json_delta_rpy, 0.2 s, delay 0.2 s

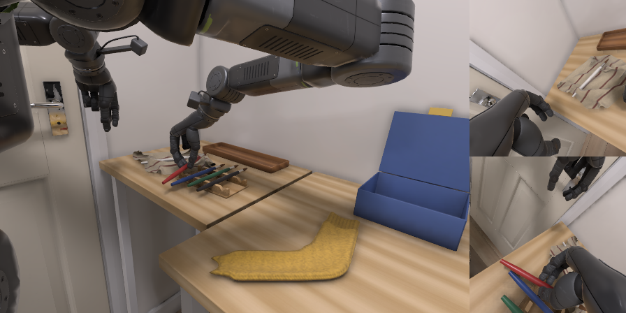R 397 -310 54, 0 0 -100, 62 78 0, 7, tips 15 35 125, 24 57 125, 6 58 125, -10 41 59, -21 40 53. L 427 -132 152, 1 0 -100, -100 -5 -1, 38, tips 15 -20 125, 24 -73 126, 7 -73 125, -10 -40 66, -22 -39 60. Base. Camera -242 -285 273, 93 -22 -30, -22 -97 3

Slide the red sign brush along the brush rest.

{"right": {"position": {"x": -19.2, "y": -32.8, "z": -1.4}, "rotation": {"roll": 1.5, "pitch": 1.5, "yaw": -5.1}, "grip": 0.00}, "left": {"position": {"x": -0.3, "y": -0.1, "z": 0.1}, "grip": 0.40}}
